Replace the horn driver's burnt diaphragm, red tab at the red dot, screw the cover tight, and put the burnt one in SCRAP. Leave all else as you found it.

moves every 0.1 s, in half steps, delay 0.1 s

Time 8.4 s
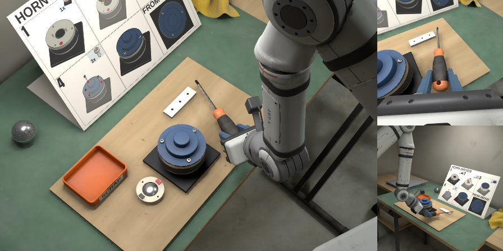C557 R527740400469570565589499545033e540609366

R493426503495536482500
R487428499490540486500
R474432495485540493500
R461436494481542500500
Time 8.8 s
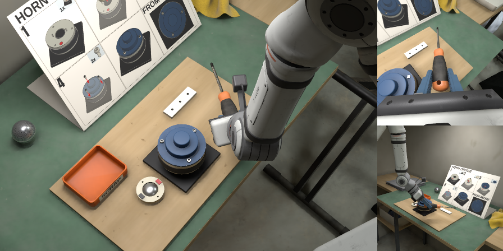C557 R526725400493575566597490521032e547594352

R441444493478542508500
R422452492476544515500
R407466490480544520500
R402478489482542524500
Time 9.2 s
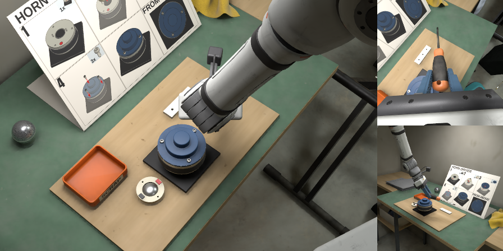C557 R513715398506584554600498493032e552587345

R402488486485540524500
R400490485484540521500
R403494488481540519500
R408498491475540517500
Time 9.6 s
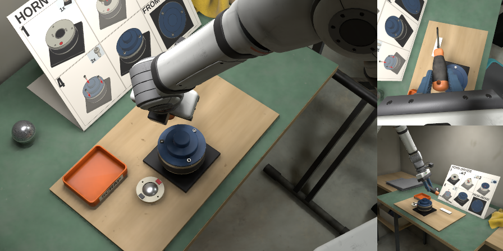C557 R493712395507590542593509465033e547591345

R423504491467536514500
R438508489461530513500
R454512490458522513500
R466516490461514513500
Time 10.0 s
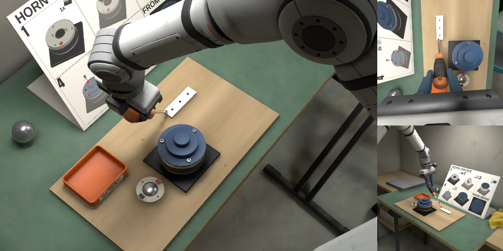C557 R478713393505598518581506442024e540599350

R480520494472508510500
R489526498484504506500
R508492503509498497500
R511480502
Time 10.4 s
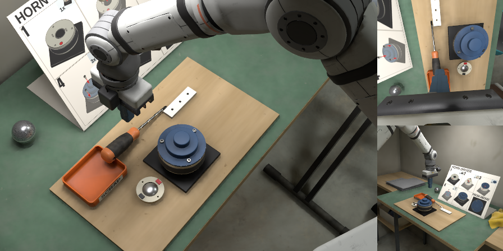C557 R474717392500600501578501437000e538604356

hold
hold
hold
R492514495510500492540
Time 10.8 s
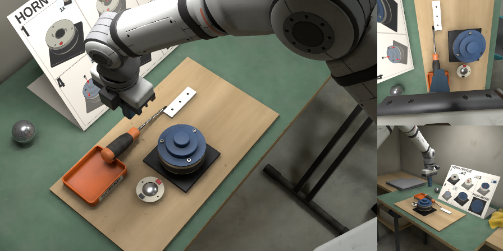C557 R475714393503600508579503438000e539602354

R483530489521500483540
R472548484532500473540
R467554485538500467540
R466556483541500467540
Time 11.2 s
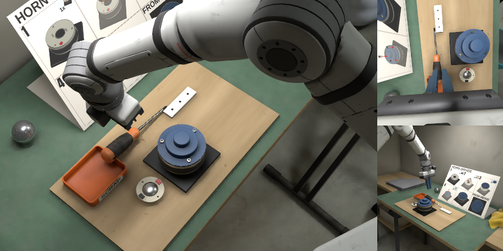C557 R471721391516596523579502439013e532608351

R466554483541500467538
R473546487535500472500
R480534490527500480500
R489516495
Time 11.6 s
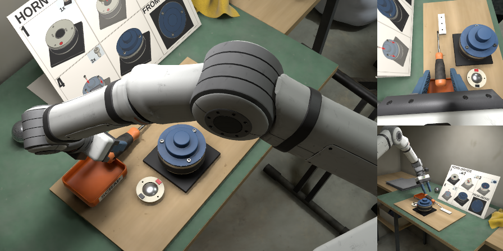C557 R465731387535582545579500439049e518627343

R497506498505500496500
hold
hold
hold
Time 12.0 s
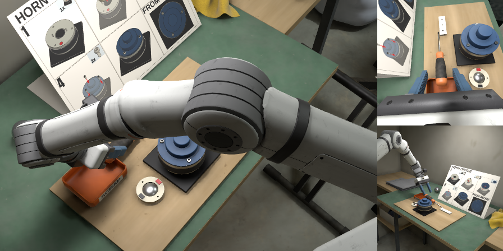C557 R464732387537579549579500439055e515633341

R503518502500500500492
R507534507500500500489
R509540508
R507530507
R505526503
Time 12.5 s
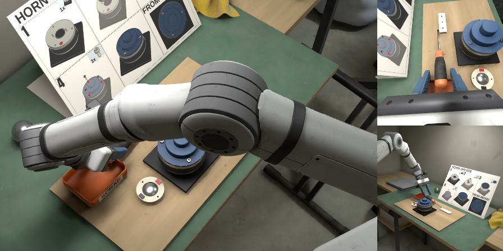C557 R465738388538579549579500439044e514636342

R502522501
R500512500
hold
hold
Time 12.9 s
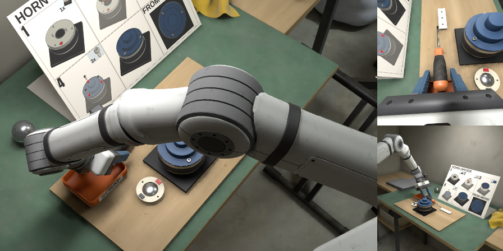C557 R466742388538579549579500439044e513638343

hold
R500500500500502500460
R500500500500502500460
R500500500500500500460
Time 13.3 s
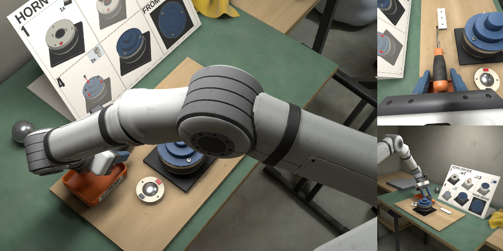C557 R466742388538579548578500438043e513638343

R501500498500500500462
hold
hold
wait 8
R501472498495500504500
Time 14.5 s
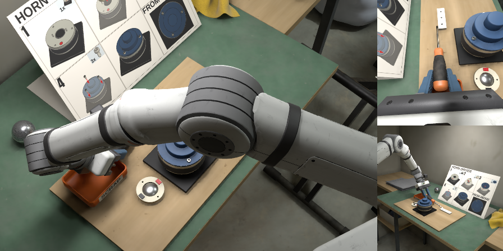C557 R466742388538579548578500438029e513638343

R504440498488500511500
R509408497473500523500
R518398498461500532500
R522404502453500536500
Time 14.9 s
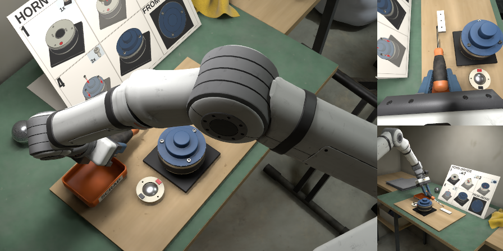C557 R467732388531586541579501438029e518626344

R523422508452502538500
R523450512457502534500
R521472516464502527500
R516498515476500518500
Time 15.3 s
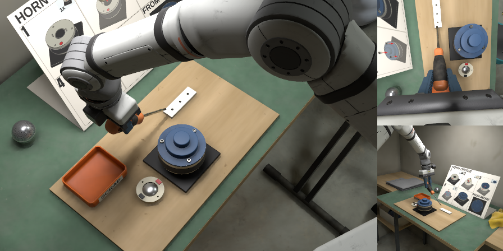C557 R471718389511598515578501437029e534606351

R510516514487500509500
R506518506
hold
hold
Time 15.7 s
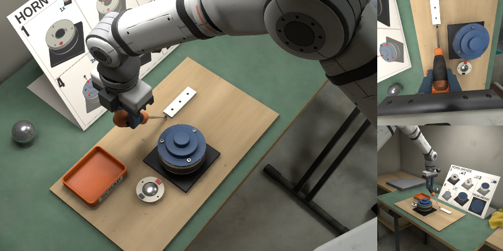C557 R474718392500600500578500437029e538605356

hold
hold
R504500505
R510500511
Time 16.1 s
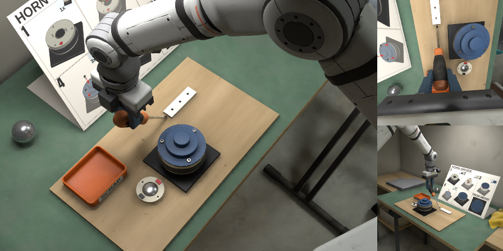C557 R474718392500600500578500437029e538605356

R514494519
R518484524
R527478532503500499500
R533476538
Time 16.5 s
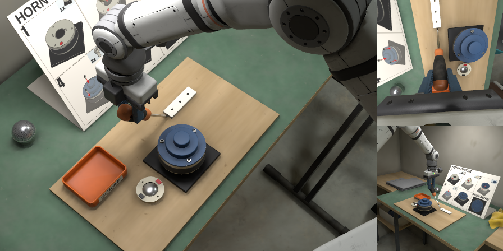C557 R476716395499600499578500437029e540604358

R535478542
R536480544
R537482546
R537484546
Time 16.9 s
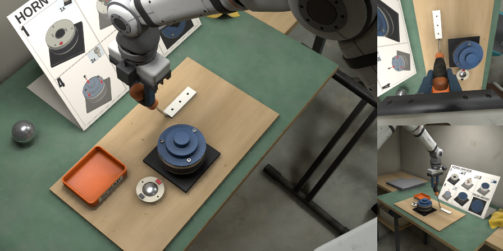C557 R482711402498600499578501437029e544600360

R537490546
R537492546
R537496543
R535500537
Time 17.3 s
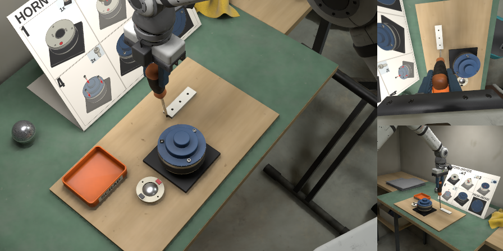C557 R489708411498600500578501437029e549599363

R523502524
hold
hold
R503502502
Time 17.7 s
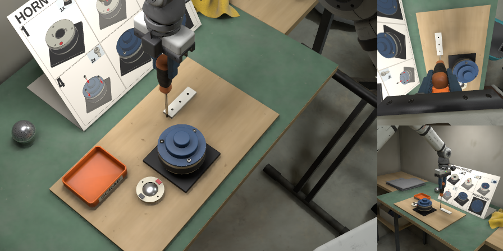C557 R492708415498600499578501437029e551599366

hold
R504490500504510498500
R506468494502526497500
R509446489502554497500
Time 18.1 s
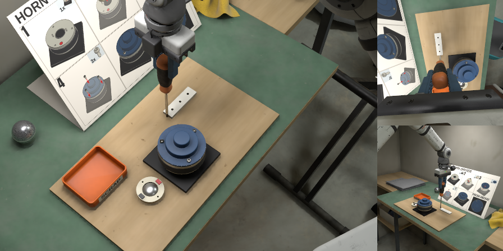C557 R492707415498600500575501434029e551598365

R514438483501586498500
R516440479500610500500
R517440478500618500500
R519440479500622500500
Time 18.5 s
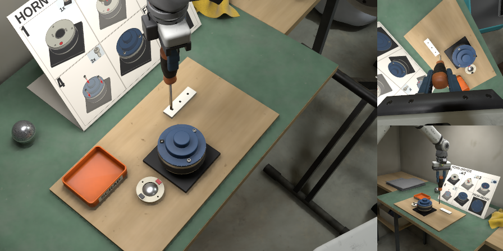C557 R495697411500600501533501406029e556592361

R520442477500622500500
R522452476500622500500
R522466474500622500500
R523480472498622499500
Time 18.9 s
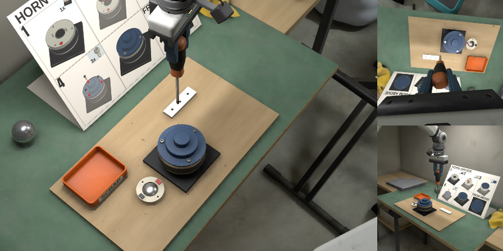C557 R498685406500600501443501418029e562586355

R521490471499622502500
R523498472499622502500
R524500470500622500500
R523500472498620499500
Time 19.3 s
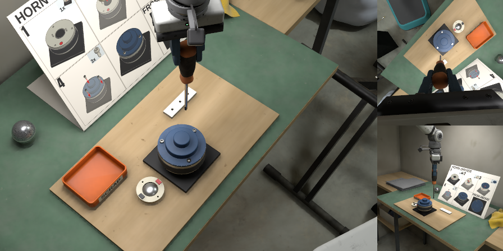C557 R502683401500600500401500488029e566582350

R520500473500616500500
R518504476500604500500
R514510483500584500500
R507512490500556500500
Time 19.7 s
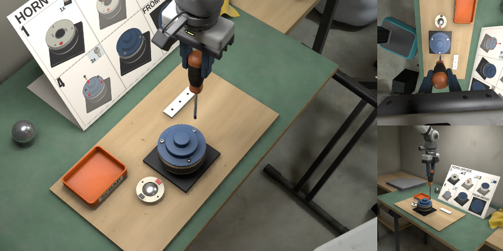C557 R506684397501600500416501554029e570579347

R502506497500526500500
R501500498
hold
hold
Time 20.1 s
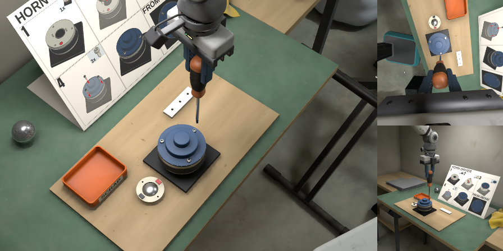C557 R507685396501600499432501573029e570579347

R492512497
R488524497500496500500
R489528498
R496524500500496500500
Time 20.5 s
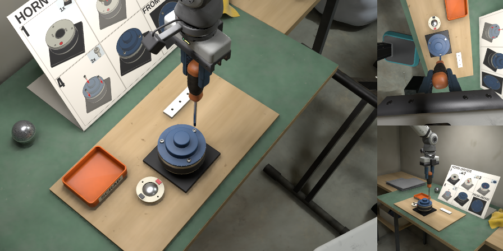C557 R505688395501600499430501572029e568580347

R500516500
R501510498
R500508500
R500508500
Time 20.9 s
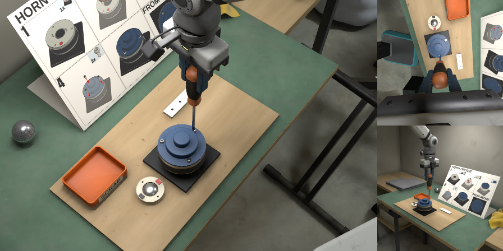C557 R505691395501600500430501571029e567581349

R502508501
R502512501
hold
R500512500
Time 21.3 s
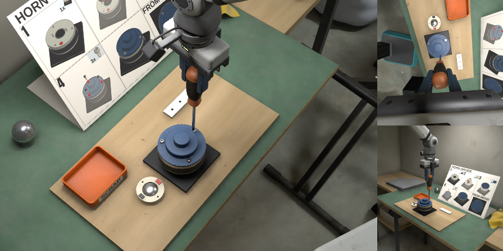C557 R505692395500600499430501571029e566581349

hold
hold
R501504498
R501496498
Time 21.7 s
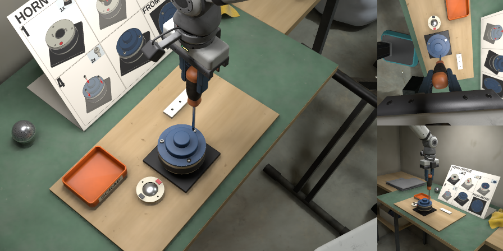C557 R505692395500600500430501571029e566581349

hold
hold
hold
R502502501
R502504501
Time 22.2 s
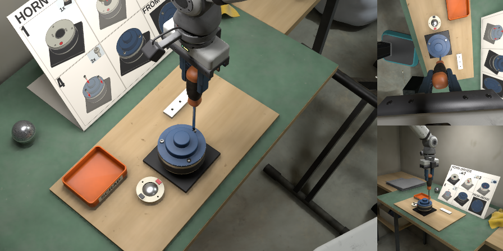C557 R505691395501600500430501571029e567581348

R500506500
R498506499
R498508499
hold
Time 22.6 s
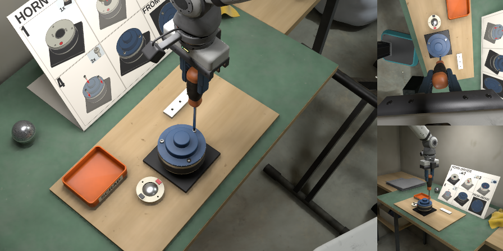C557 R505692395501600500430501571029e566581349

hold
R500506500499454502500
R502506501499408502500
R502506501499382502500
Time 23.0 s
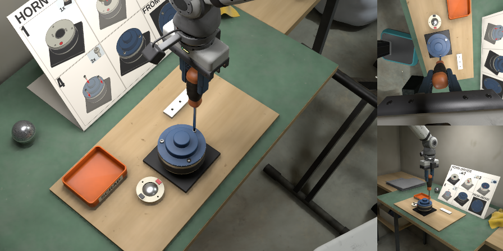C557 R505693395501600500423501564029e566581349

R502506501497382501500
R501506503500380500500
R499506502500380500500
R499506502500380500500
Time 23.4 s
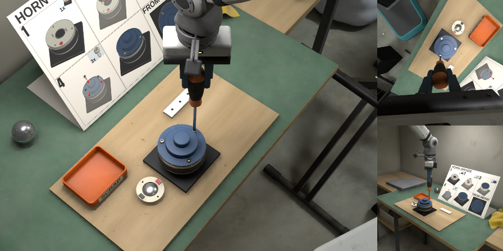C557 R506693395501600500401501489029e566581349

R499506502500382500500
R499506502499380502500
R499506502499380502500
R497506501499380502500
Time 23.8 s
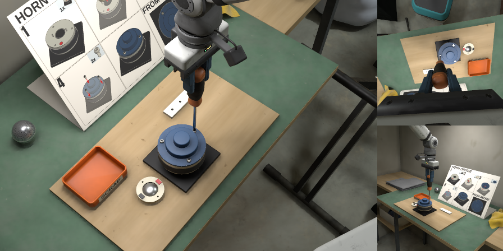C557 R506692395501600501440501420029e566581349

R496506500500380500500
R496506500500380500500
R497506501499380502500
R498506499499382502500
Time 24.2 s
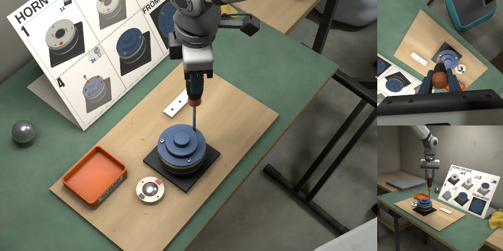C557 R507692395501600501518501402029e566581349

R498506499499382502500
R497506498499380502500
R497506498499380502500
R497506498499380502500
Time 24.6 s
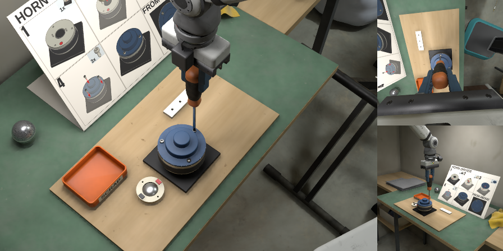C557 R507692396500600501584500445029e566581349

R498506496499380502500
R499506497499380502500
R499504497497388501500
R499498497497424501500
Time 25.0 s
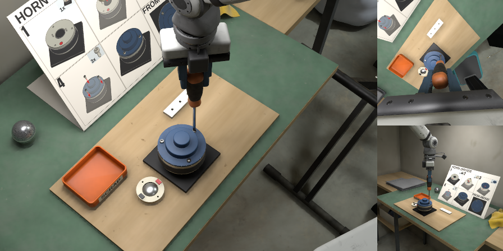C557 R507692396500600501597500524029e566581349

R498490499497474501500
R500488500499540502500
R500492500499594502500
R502498501500622500500
